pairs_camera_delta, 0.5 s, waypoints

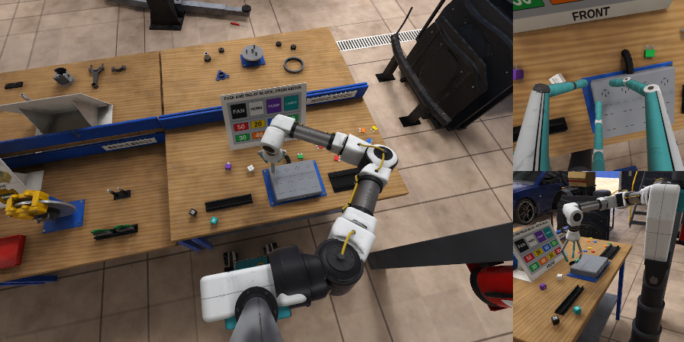R 78 -32 1149, 7 27 96, 88 44 -18, 49, tips 0 -31 199, 27 15 199, -27 15 199. Base. Camera 1136, 0 -41 -91

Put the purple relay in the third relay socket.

position x=-120 y=+4 z=+2 rotation rx=+24.0 ry=+9.5 rz=+38.5 grip=+1 thumb thumb_x=+0 thumb_y=+0 thumb_z=+0 index index_x=+1 index_y=+0 index_z=+0 middle middle_x=-1 middle_y=+0 middle_z=+0 | base forward=+0 left=+0 turn_left=+0.0
